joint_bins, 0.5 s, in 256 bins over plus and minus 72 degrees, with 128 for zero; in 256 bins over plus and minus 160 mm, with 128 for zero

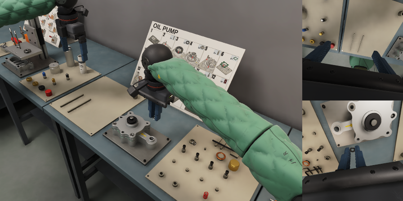R joints 92 32 -84 107 -87 96 -105, 719 -24 875, 1 0 -100, 0 100 0, 14. L joints 97 62 -77 110 99 -106 50, 699 361 982, -1 0 -100, 0 -100 0, 110. Torso joints 461. Base. Camera 252 -380 1388, 62 50 -61, 64 -77 3

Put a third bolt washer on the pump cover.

126 126 127 130 126 126 132 29 128 128 128 128 128 128 128 255 128 128 128 128
